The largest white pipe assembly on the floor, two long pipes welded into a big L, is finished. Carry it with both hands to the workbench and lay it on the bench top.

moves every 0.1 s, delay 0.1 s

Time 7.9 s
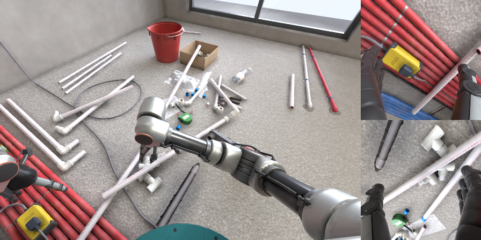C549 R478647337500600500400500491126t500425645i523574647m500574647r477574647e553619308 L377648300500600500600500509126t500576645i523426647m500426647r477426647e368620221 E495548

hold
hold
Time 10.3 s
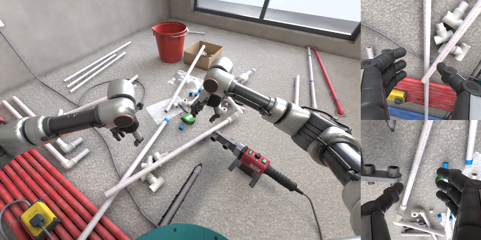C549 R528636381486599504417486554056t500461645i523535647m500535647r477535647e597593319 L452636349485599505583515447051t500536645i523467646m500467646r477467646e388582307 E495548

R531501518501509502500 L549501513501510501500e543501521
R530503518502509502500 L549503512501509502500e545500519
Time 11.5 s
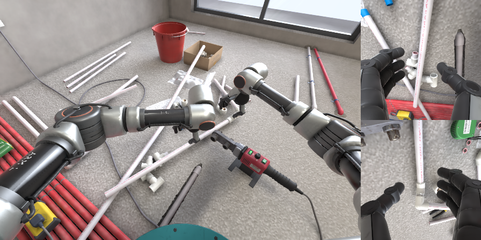C549 R563649400482597513441478578056t500462645i523536647m500536647r477536647e606596313 L507645358481597514559522422055t500537645i523464646m500464646r477464646e438584318 E495548

R504504502 L507502500
hold
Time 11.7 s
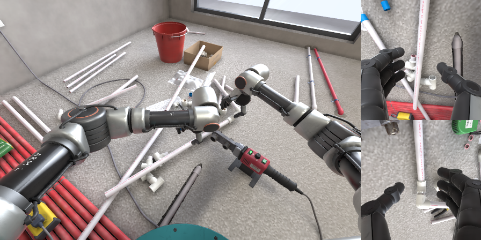C549 R564650401481597514441478578056t500462645i523536647m500536647r477536647e606596313 L509646358482597514558522422055t500537645i523464646m500464646r477464646e440584318 E495548

hold
hold
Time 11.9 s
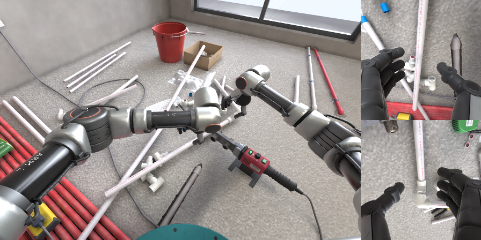C549 R564650401481597514441478578056t500462645i523536647m500536647r477536647e606596313 L509646358482597514558523422055t500537645i523464646m500464646r477464646e440584318 E495548

R499509501500501500500t500503500i500497500m500497500r500497500 L498509502t500497500i500503500m500503500r500503500
R498519503i500499500m500499500r500499500 L497519505500501500500i500501500m500501500r500501500
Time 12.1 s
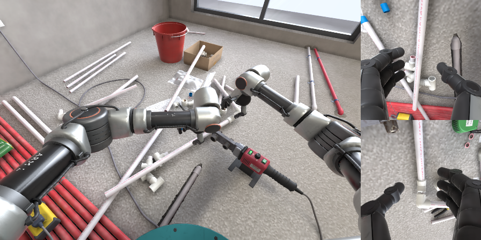C548 R564651401482597514442477578056t500462645i523536647m500536647r477536647e606597313 L509646358482597515558523422055t500537645i523464646m500464646r477464646e440585318 E495548

R497528505500501500500t500512498i500494499m500494499r500494499 L497529506t500487497i500506499m500506499r500506499
R497533506t500504500i500497500m500497500r500497500 L496534507t500499500i500501500m500501500r500501500e505511496
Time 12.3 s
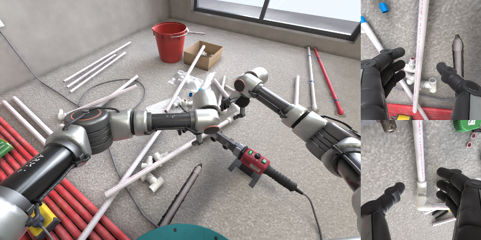C548 R563658402482597514442478579051t500465645i523534646m500534646r477534646e603599313 L508654360482597514558522421050t500534645i523466646m500466646r477466646e441588317 E495548

R496536506501501499500t500510498i500494499m500494499r500494499 L495536508500501500500t500490498i500506499m500506499r500506499
R496536506t500498501i500500501m500500501r500500501 L495535507t500503501i500501501m500501501r500501501
